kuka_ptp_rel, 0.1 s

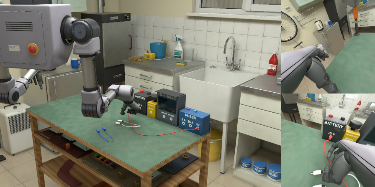R joints -2 1 95 4 -56 38, 482 -252 52, 9 42 -90, 87 -48 -13, 13, tips 15 27 108, 23 66 110, 5 43 74, -11 40 66, -27 38 59. L joints 4 5 110 -9 -78 38, 501 329 188, 11 -13 -99, -83 -56 -2, 96, tips 15 12 123, 26 -105 124, 5 -106 125, -16 -106 122, -40 -102 103. Torso joints 627. Base. Camera -1112 -762 741, 92 24 -32, 25 -97 0

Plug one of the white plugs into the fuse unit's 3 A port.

R: PTP_REL {A1 -0.28, A2 0.81, A3 0.13, A4 2.65, A5 0.65, A6 -2.93}
R: GRIP(13.1)
